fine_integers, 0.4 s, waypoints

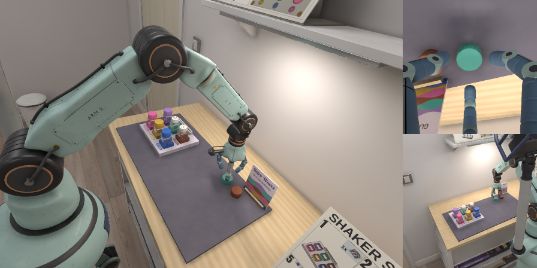R 556 -82 69, 0 0 -100, 73 69 0, 58, tips 0 -37 147, 32 18 147, -32 19 146. Base. Camera 89 -485 685, 49 64 -60, 84 -54 10
55634,-8161,6903,12462,28830,-17,5807,0,-3717,14690,3178,1832,14666,-3209,1890,14633,0,0,0

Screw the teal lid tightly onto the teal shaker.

55659,-8249,3159,12469,28818,-23,5784,0,-3715,14694,3186,1843,14664,-3284,1901,14622,7,12,5
